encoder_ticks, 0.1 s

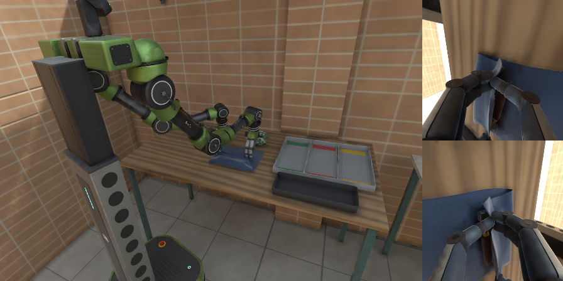R joints 4 31 70 2 -95 160, 585 -284 51, -54 -15 -83, -80 -23 56, 0, tips 0 -5 143, 12 6 145, -12 7 145. L joints -31 36 61 -4 -93 -134, 533 -102 52, -54 -16 -83, 80 23 -56, 0, tips 0 5 141, 12 -7 144, -12 -6 144. Torso joints 651. Base. Camera -375 -928 771, 63 62 -47, 66 -74 -8
2099,2398,2848,2072,965,3868,0,0,-5,143,12,6,145,-12,7,145,1700,2460,2741,1999,992,526,0,0,5,141,12,-7,144,-12,-6,144,651,0,0,2048

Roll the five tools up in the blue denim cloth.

2099,2398,2848,2072,965,3868,0,0,4,139,12,-1,142,-12,-1,142,1700,2460,2741,1999,992,526,0,0,-10,133,12,6,138,-12,7,138,651,0,0,2048
